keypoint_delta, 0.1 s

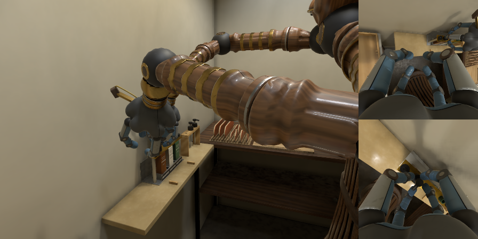R -103 375 1012, -27 96 12, 40 0 91, 31, tips 0 -26 178, 24 -4 177, 4 24 177, -27 8 178. L -110 255 690, -25 79 56, -32 -61 72, 43, tips 0 31 179, 31 0 179, 0 -31 179, -31 0 179. Base. Camera 552, -1 27 96, 100 4 0

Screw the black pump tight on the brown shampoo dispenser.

R512471495495500488503500511t500494500i508503501m497507501r495496501 L500500500499497504502503497t500500500i500500500m500500500r500500500 B500500500
